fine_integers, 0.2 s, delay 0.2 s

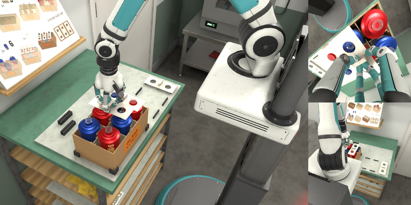R 481 189 238, 0 0 -100, 100 0 0, 9, tips 0 -14 147, 35 -11 147, 7 10 147, -7 10 147, -35 -11 147. Base. Camera 42 810 967, 28 -67 -69, -89 -44 6
48109,18911,23795,22138,22225,19,902,0,-1414,14731,3465,-1115,14686,681,958,14688,-659,959,14714,-3496,-1145,14679,0,0,0

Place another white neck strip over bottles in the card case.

48094,18946,23181,22284,22176,-85,0,0,-657,14367,3449,-1156,14718,346,499,14357,-346,500,14441,-3464,-1114,14741,0,-1,1
